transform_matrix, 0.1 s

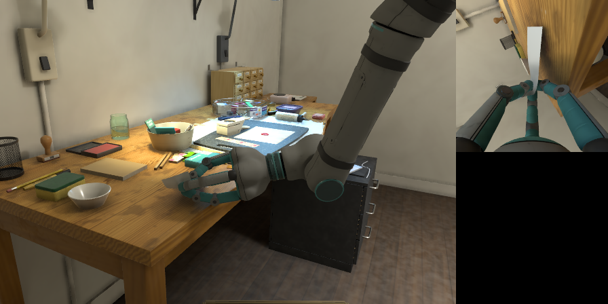R 755 -130 799, 88 39 -27, -47 65 -60, 0, tips 0 -7 181, 8 7 180, -8 6 180. Camera 355 451 1103, 44 -84 -31, -89 -47 1
matrix: 0.061 -0.468 0.882 0.755 -0.653 0.650 0.390 -0.130 -0.755 -0.599 -0.266 0.799; gripper: 0.000; thumb: 0.000 -0.007 0.181; index: 0.008 0.007 0.180; middle: -0.008 0.006 0.180

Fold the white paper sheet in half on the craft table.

matrix: -0.169 -0.320 0.932 0.779 -0.330 0.910 0.253 -0.136 -0.929 -0.265 -0.259 0.797; gripper: 0.043; thumb: 0.000 0.027 0.156; index: -0.029 -0.017 0.144; middle: 0.030 -0.017 0.144
